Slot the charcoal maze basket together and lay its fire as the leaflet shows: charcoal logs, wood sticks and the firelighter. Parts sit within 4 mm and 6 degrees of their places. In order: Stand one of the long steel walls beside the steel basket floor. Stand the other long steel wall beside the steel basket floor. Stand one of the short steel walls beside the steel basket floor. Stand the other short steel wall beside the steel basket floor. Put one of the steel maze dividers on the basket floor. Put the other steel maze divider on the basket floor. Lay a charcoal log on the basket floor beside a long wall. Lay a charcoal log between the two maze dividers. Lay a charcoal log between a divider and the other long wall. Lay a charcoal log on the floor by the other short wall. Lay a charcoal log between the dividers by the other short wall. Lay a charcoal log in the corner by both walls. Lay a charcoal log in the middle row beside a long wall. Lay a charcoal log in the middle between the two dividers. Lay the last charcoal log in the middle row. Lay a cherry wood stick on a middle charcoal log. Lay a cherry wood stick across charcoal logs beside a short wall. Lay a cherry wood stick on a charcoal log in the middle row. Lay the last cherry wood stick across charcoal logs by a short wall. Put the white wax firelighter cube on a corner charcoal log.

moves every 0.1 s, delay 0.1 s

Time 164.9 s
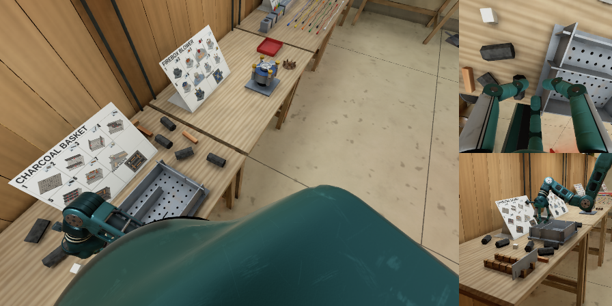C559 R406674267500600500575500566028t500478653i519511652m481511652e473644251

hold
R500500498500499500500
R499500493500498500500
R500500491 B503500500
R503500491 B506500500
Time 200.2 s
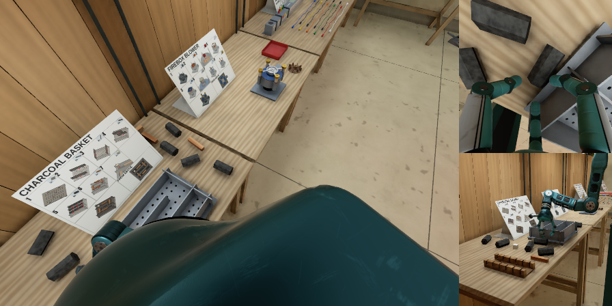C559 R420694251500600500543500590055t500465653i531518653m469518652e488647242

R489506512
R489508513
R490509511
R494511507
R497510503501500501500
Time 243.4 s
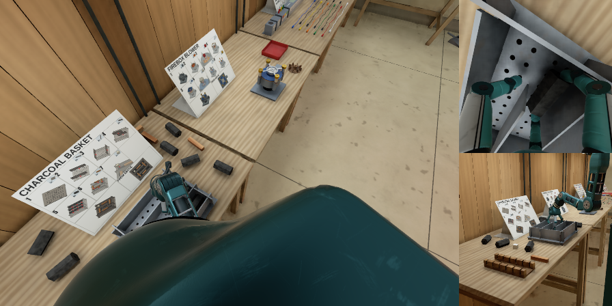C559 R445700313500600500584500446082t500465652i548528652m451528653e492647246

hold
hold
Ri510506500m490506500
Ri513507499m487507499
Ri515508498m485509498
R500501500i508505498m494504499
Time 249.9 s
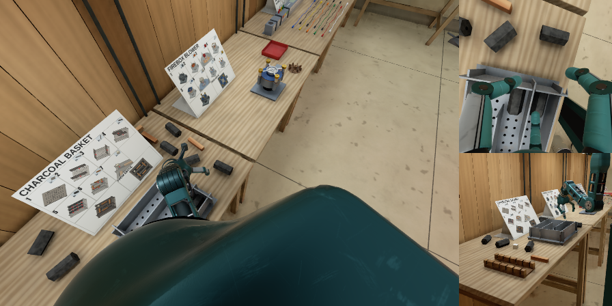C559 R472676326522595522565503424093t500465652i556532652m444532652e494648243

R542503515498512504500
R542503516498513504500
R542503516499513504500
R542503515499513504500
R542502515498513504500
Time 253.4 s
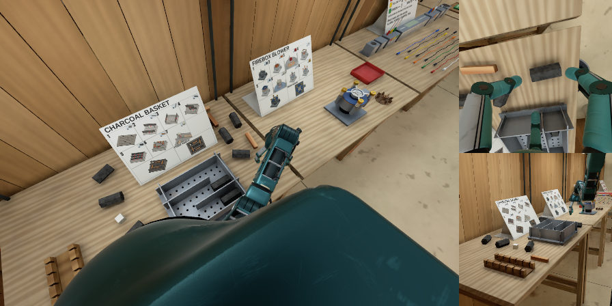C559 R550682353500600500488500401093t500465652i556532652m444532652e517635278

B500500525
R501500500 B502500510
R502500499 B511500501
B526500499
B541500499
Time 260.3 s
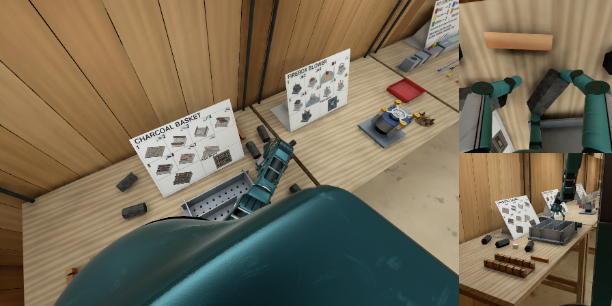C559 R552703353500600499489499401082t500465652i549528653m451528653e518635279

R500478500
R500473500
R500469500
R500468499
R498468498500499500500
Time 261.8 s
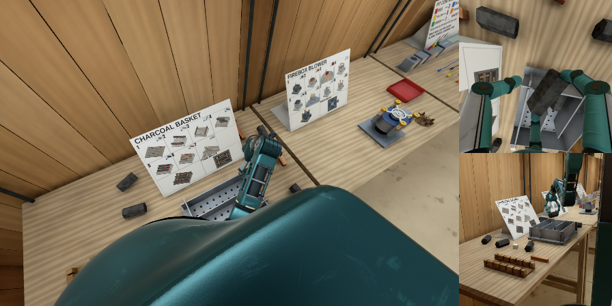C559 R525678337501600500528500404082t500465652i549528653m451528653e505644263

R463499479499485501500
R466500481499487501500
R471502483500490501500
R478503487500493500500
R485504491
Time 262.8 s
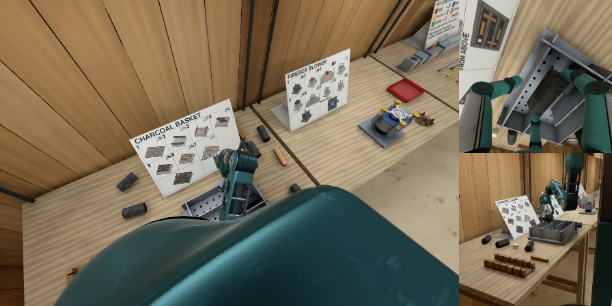C559 R505680326500600499548499412082t500465652i549528653m451528653e499647252

hold
R501502500
R502505500500499500500
R502511500
R501516500
R500520500
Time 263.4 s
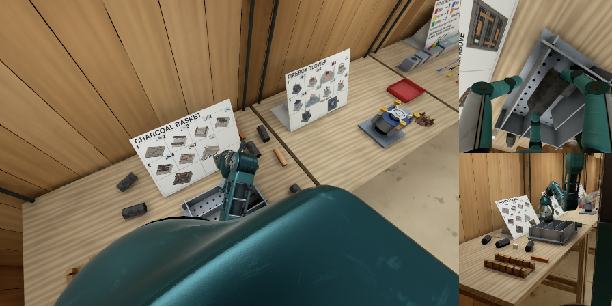C559 R506684327500600499549499413082t500465652i549528653m451528653e499647251

R500521500
R500521500
R499520500
R500519500
R500516500
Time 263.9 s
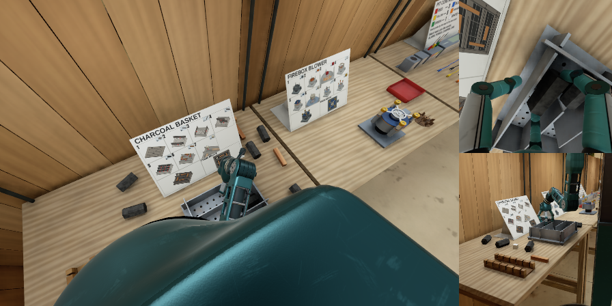C559 R506695327500600499549499413082t500465652i549528653m451528653e498647249

R500512500
R500508500
R500505499
hold
hold
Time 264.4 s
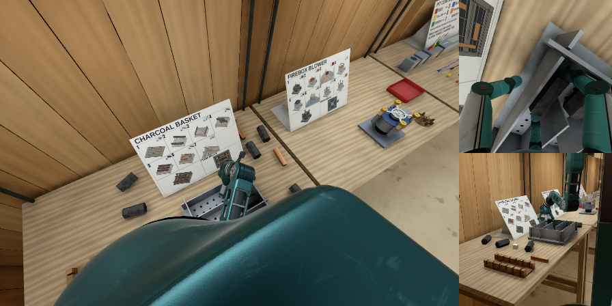C559 R506699327500600499549499413082t500465652i549528653m451528653e498647248

R500500500
hold
hold
Ri508504500m492504500
Ri511507499m489507499
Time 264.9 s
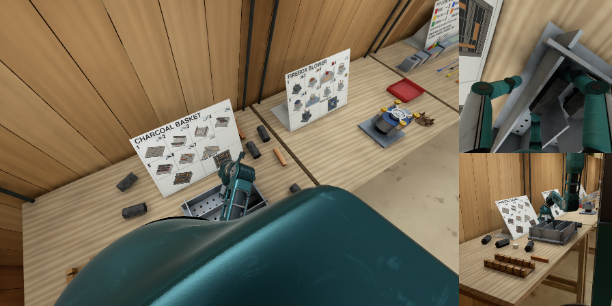C559 R506699327500600499549499413083t500465652i549528653m450529653e498647248

Ri514508498m486508498
Ri508504499m492505499
Ri499500500m500500499
Ri496498501m504497501
Ri493496501m505497501
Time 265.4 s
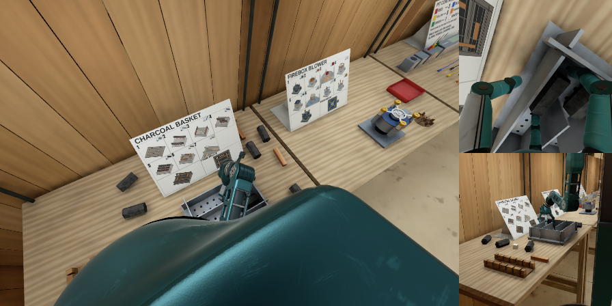C559 R506699327500600499549499413097t500465652i558534653m441534652e498647248

Ri496498500
Ri500500499
R500500500
Ri502501500
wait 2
R499499500502500497500
R499497501503500494500
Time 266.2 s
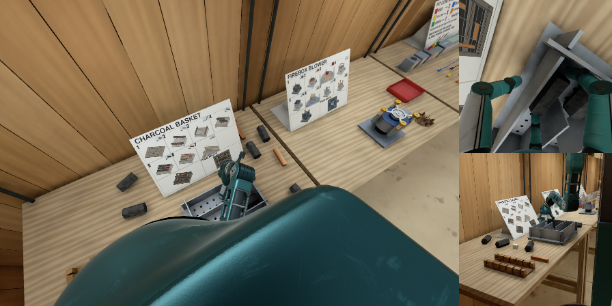C559 R506699327500600499549499413094t500465652i556533653m444533653e498647247

R497495500505500491500
R497493501507500489500
R497493500508500487500
R498493500508500486500
R498493500508500487500
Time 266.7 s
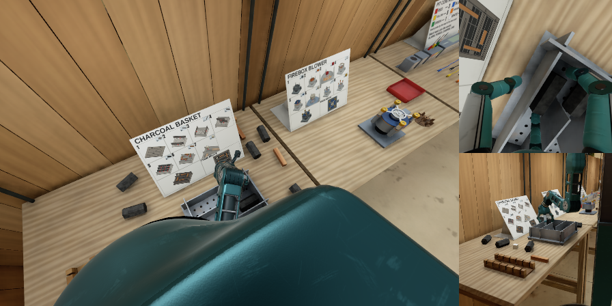C559 R506696327519598510548500413094t500465652i556532653m444533653e496648240

R499493500507500487500
R500494500507500488500
R501495500506500490500
R502497501505500492500m500500499
R503498502504500493500
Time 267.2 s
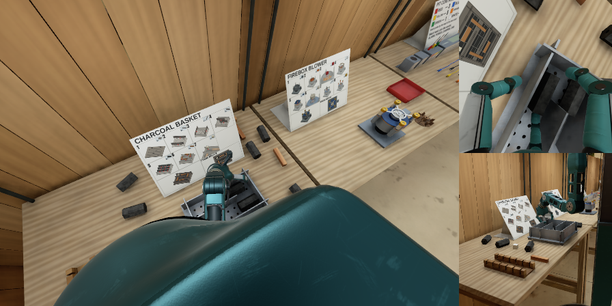C559 R506693328539589522548500412094t500465652i556532653m443533653e496648234

R504499503
R506499503
R506500504
R505500503m501499501
R505500503m501499502
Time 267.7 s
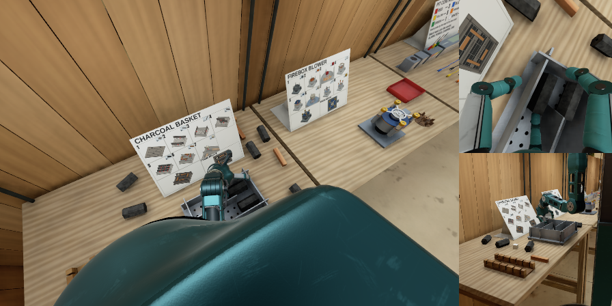C559 R509692329543587524548500412094t500465652i556532653m443533652e496648234

R504500502m502499502
R503500502
hold
R501500501m501499499
Rm500500498
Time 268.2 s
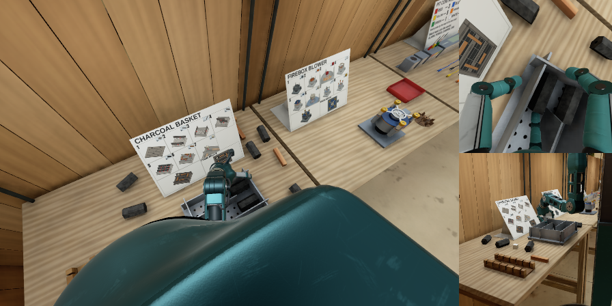C559 R510692330543587524548500412093t500465652i556532653m444532653e496648235

hold
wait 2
R499499499m499500501
R497496498
R497492498
R498485498
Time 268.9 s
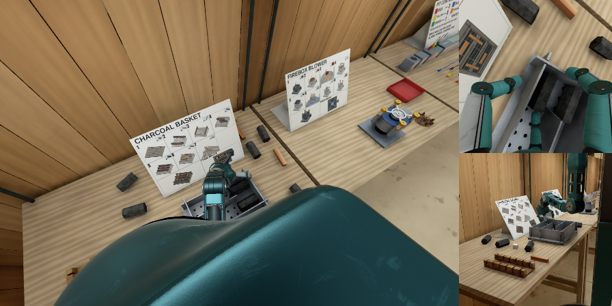C559 R510691330543587524548500412094t500465652i556532653m443533653e496648235

R499479499
R499476500
R499476500
R500481500
R500487500
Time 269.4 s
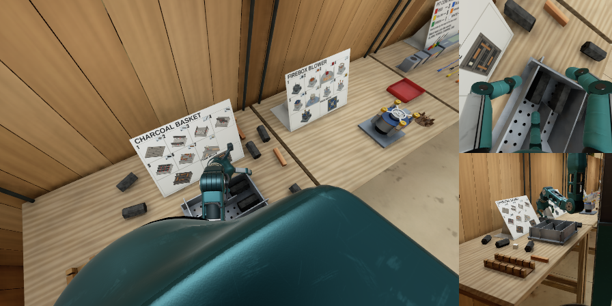C559 R509680329543587524548500413094t500465652i556532653m443533653e496648237

R500494500
R500498500
hold
hold
B496500500
B484500500
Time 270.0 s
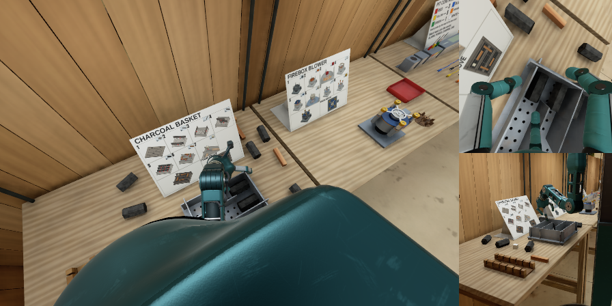C559 R509678329543587524548500412094t500465652i556532653m443533653e496648237

B469500500
B455500500
B446500500
B444500500
R501499499 B449500499
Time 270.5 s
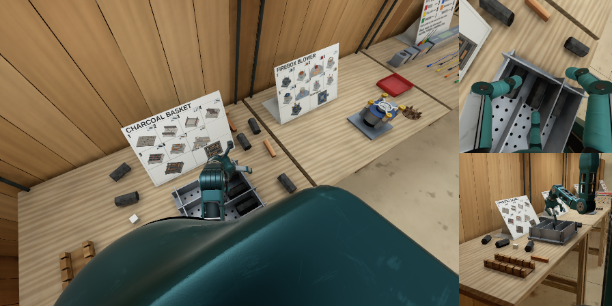C559 R509678330543587524548500412094t500465652i556532653m443533653e495648238

B459500499
R496501504500500499500 B474500500
B490500499
R497502503 B499500493
B501500483
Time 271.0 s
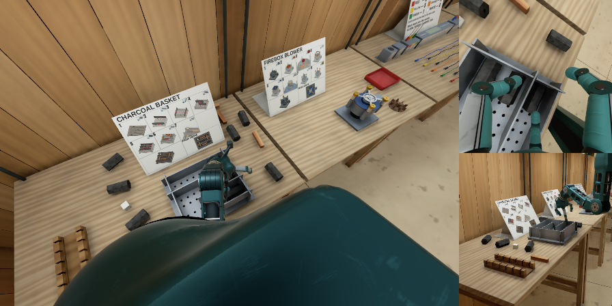C559 R509678330544587524548500412094t500465652i556532653m443533653e495648238

B500500471
R502499499 B500500459
B500500449
B500500441
R500500501 B500500434
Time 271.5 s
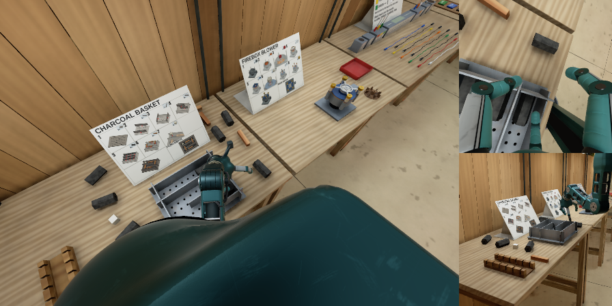C559 R509678330544587524548500412094t500465652i556532653m443533653e495648238

B500500427
B500500422
R501500499 B500500419
R502500499 B500500418
B500500418
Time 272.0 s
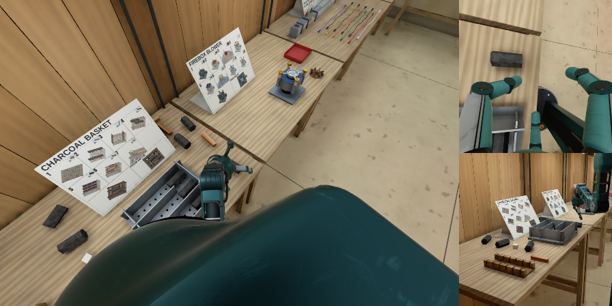C559 R509678330544587524548500412094t500465652i556532653m443533653e496648237

B500500419
B500500422
B500500427
B500500434
R500500500 B500500442
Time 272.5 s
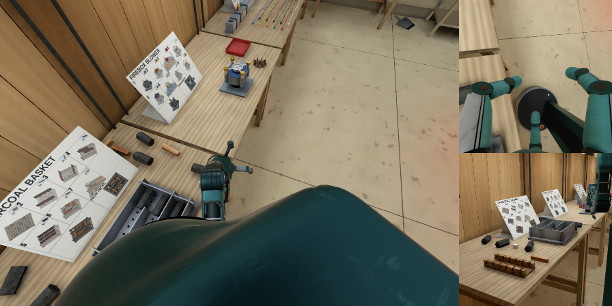C559 R510678330544587524548500412094t500465652i556532653m443533653e496648237

B500500451
R499500500 B500500461
B500500472
B500500484
R499500500 B502500494
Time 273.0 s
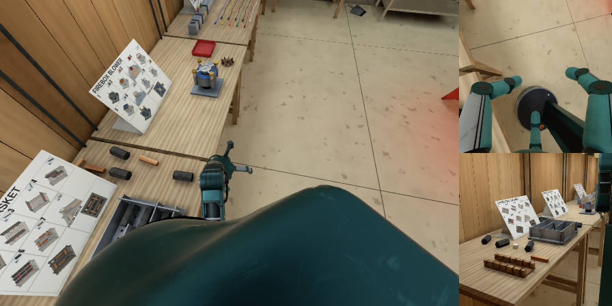C559 R509678330544587524548500412094t500465652i556532653m443533653e496648237

B510500499
R499500500 B524500501
B539500501
B551500501
B558500500
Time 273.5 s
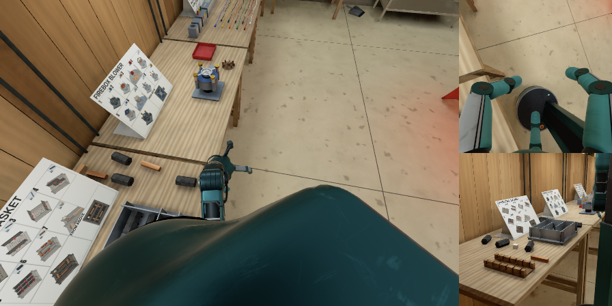C559 R509678330543587524548501412094t500465652i556532653m443533653e495648238

B561500500
B558500500
B551500501
B541500500
B527500500
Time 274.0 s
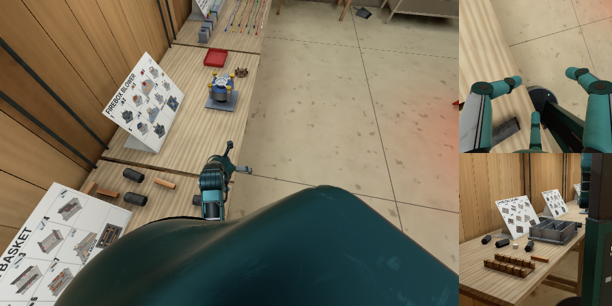C559 R509678329544587524548500412094t500465652i556532653m443533653e496648236

hold
hold
hold
hold
hold
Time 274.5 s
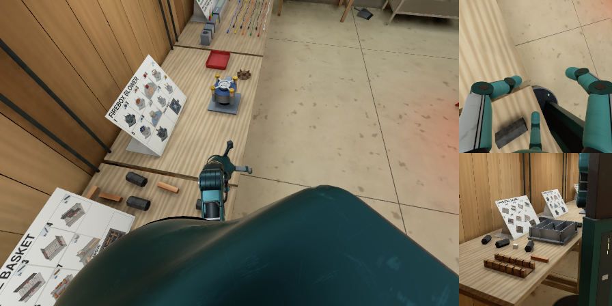C559 R509678330544587524548500412094t500465652i556532653m443533653e495648238

hold
hold
hold
R503498499500499499500
R504497499500497497500
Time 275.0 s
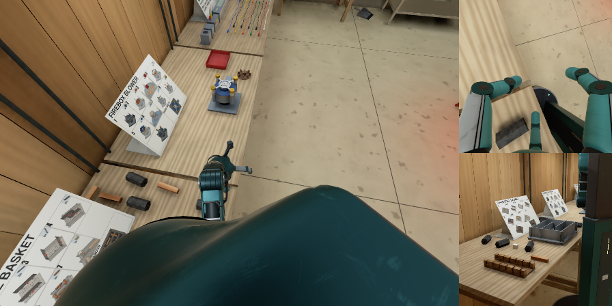C559 R509678330544586524549500413094t500465652i556532653m443533653e496648237

R504496501500496495500
R504496502500495494500
R506494503500494492500
R508493502500493491500
R510491502500491489500
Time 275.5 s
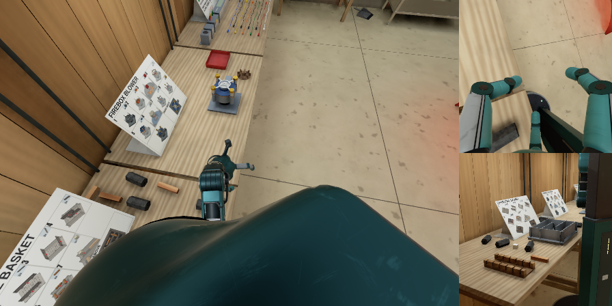C559 R513675330552581529557493418094t500465652i556532653m443533653e496648236

R511489503500490488500
R510487504501489486500
R509486505501488485500
R509484506500487483500
R510482506500486482500
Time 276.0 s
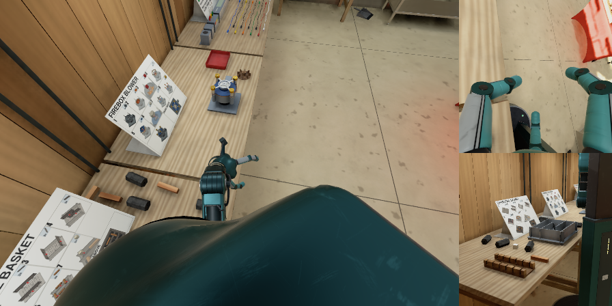C559 R518667333563565541569477431094t500465652i556532653m443533653e496648235

R509481506500485480500
R508479507500484479500
R506478508499483478500
R504477508499483477500
R501475508499482476500
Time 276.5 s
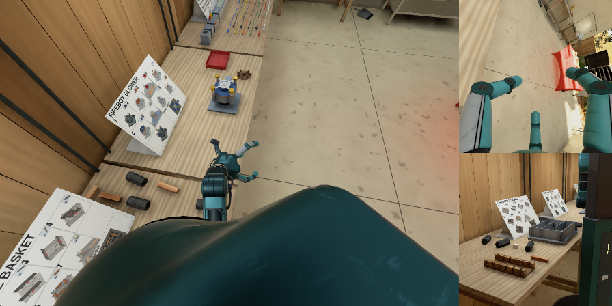C559 R522656338569540561572449453094t500465652i556532653m443533653e496648233

R499475508499481475500
R496475508499481473500
R493476507499480472500
R490476506499480472500
R487477505499480472500
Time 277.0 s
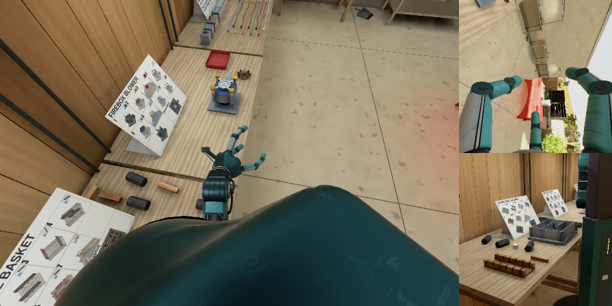C559 R519642342555511583551417477094t500465652i556532653m443533653e495647230

R485479504498479471500
R483481502497479470500
R480484501497479470500
R478486499498479469500
R477489497498479469500
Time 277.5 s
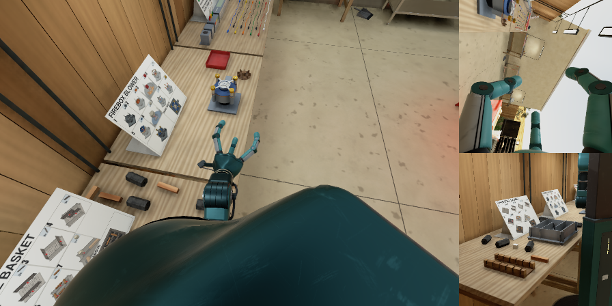C559 R509632343521494598506400493094t500465652i556532653m443533653e495647227

R477493495497479469500
R476498493496479469500
R475502492495479469500
R475506491495478469500
R474511491495478468500
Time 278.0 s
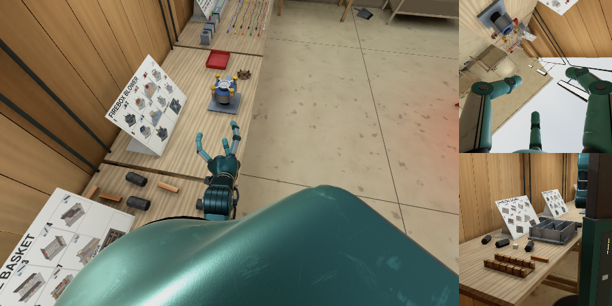C559 R495632340480502598454411493094t500465652i556532653m443533653e495646224

R473516490494478468500
R472520489493477468500
R472525488491475468500
R470531488490474468500
R469534488490473468500
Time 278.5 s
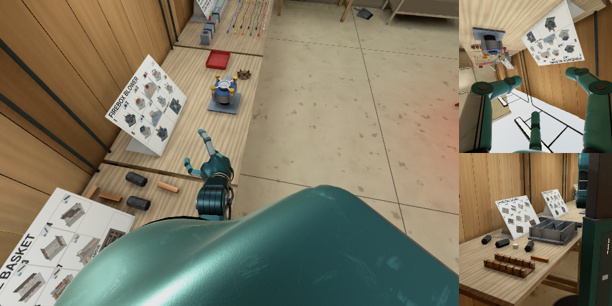C559 R479644334451536580419448474094t500465652i556532653m443533653e496647226

R469536487490472468500
R470537484490472467500
R471535483490472468500
R475532483491473470500
R479527483492475472500
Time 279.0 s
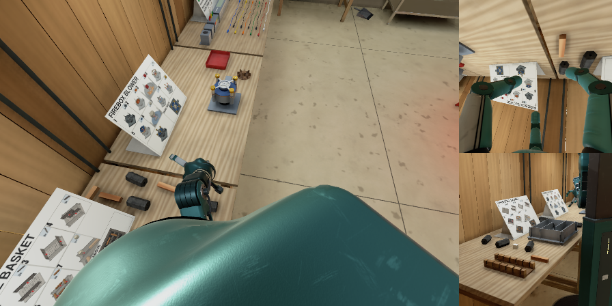C559 R464664325453576544422488438094t500465652i556532653m443533653e498648233

R483522483493477474500
R486517484494478476500
R488514486495480478500
R490511487496481480500
R492508488496483482500
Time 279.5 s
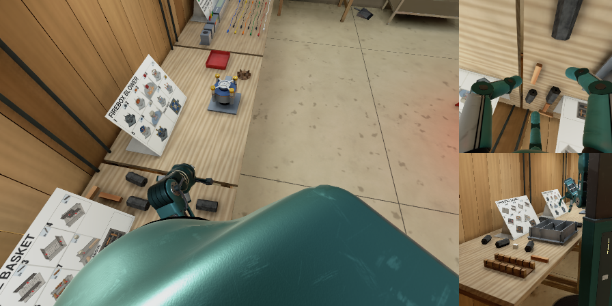C559 R457673316479595521451508413094t500465652i556532653m443533653e495648239

R494506490497486484500
R495504492497488486500
R496503493498489488500
R496502494498491491500
R497501495499494493500
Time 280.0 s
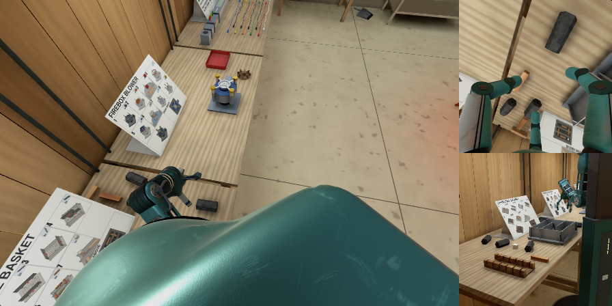C559 R455676311499599514474513404094t500465652i556532653m443533653e493648242

R498500497499496495500
hold
R500500500500499499500
hold
hold
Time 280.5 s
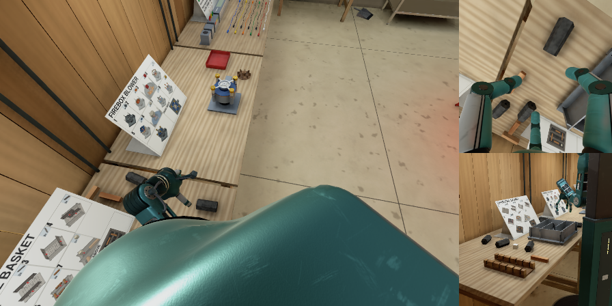C559 R455676311503599514478514403094t500465652i556532653m443533653e492648243

R497501500
R493502500
R485504501
R478506502501501500500
R470508503
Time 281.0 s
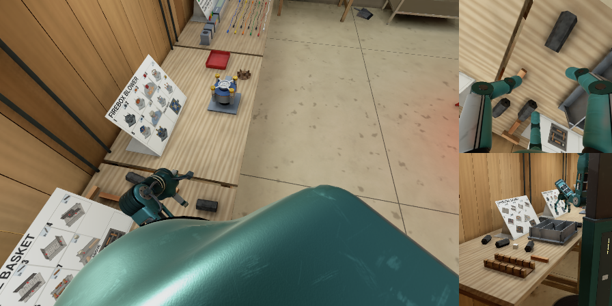C559 R449677311503599514478515404094t500465652i556532653m443533653e489647245

R465509504501501500500
R461510504501502500500
R459510504502502500500
R459510504
R460511504502501500500
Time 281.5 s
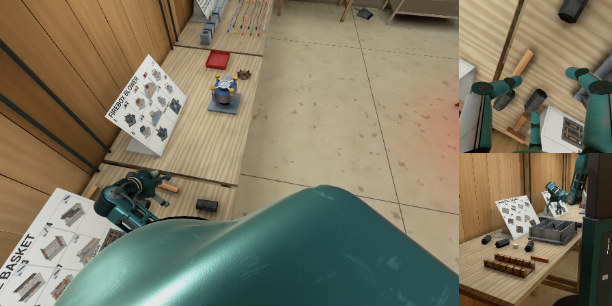C559 R430683313505599516475517405094t500465652i556532653m443533653e476645252

R463513504
R466515503501501500500
R471516503
R476517502501501501500
R484516502
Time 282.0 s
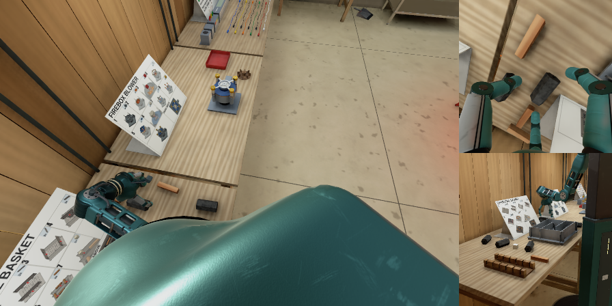C559 R413691315506598518474519405094t500465652i556532653m443533653e463639257

R491514501
R495510501
R497506501
R499503501
R500501500
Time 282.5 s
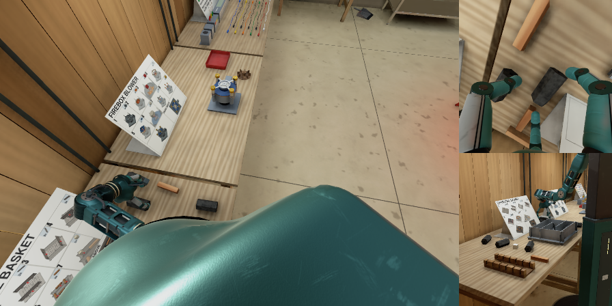C559 R410695316505598519473519406094t500465652i556532653m443533653e460638258

hold
hold
R500502500
R499504500
R498507501
R498510501499499500500
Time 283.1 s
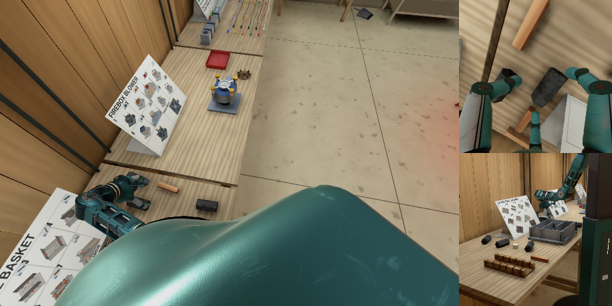C559 R409697316505598518473519406094t500465652i556532653m443533653e460638258

R499512501
R500513500500500500500
R500510500
R500507500
hold
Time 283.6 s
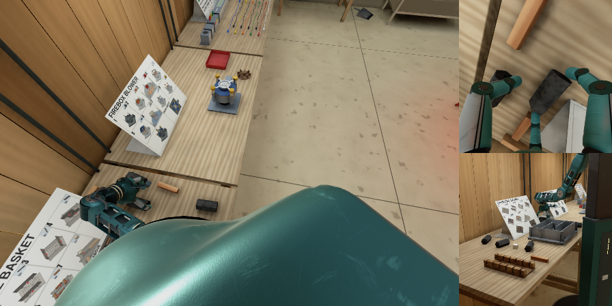C559 R409703316505598518474519405094t500465652i556532653m443533653e459637259

hold
R500500500
hold
Ri490494500m508495500
Rm509495500
Rm508495500
Ri495497500m505497500
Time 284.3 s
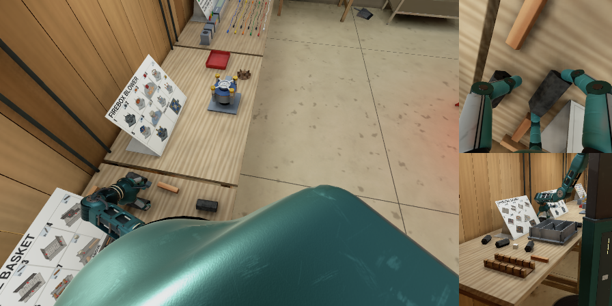C559 R409703316505598518474519405083t500465652i549528652m450529652e459637259

Ri493496499m508495499
Ri491495499m511494499
Ri490494499m512493499
Ri488493499m514492499
Ri487492499m514492499
Ri486492499m514492499
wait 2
R500499500
R500498500
R500496500
R500494500
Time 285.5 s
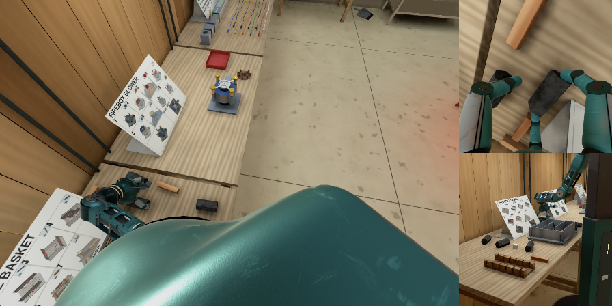C559 R409702316505598518474519405082t500465652i549528652m451528652e459637258

R500490500
R500485500
R500477500
R501471499
R503470495500498500500
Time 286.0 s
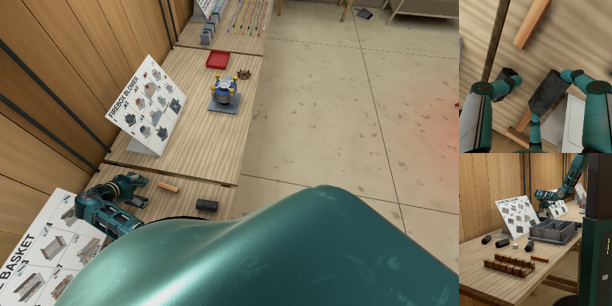C559 R409693316505598518474519405082t500465652i549528652m451528652e460638258

R507474490500495500500
R514479481500492500500
R519483474500489500500
R522487468500486499500
R524489466500485499500
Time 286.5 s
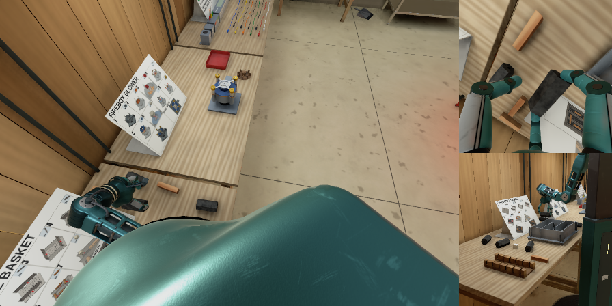C559 R416682305502598519490519402082t500465652i549528652m451528652e472644250

R525490465500485500500
R524491466499485500500
R524491466499485500500
R524491466499484500500
R522492466500484500500
